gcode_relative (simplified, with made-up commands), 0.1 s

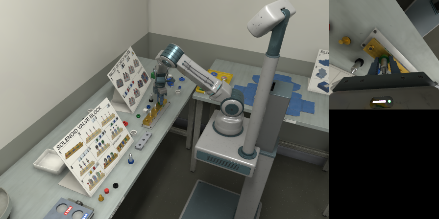R 544 -167 52, 0 0 -100, -78 63 0, 29. Base. Camera -126 1231 1148, 33 -73 -60, -91 -42 1

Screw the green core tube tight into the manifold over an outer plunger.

G91 G1 X-0.4 Y-0.3 Z-0.5 A-0.1 B-0.2 C-12.9 S16.7
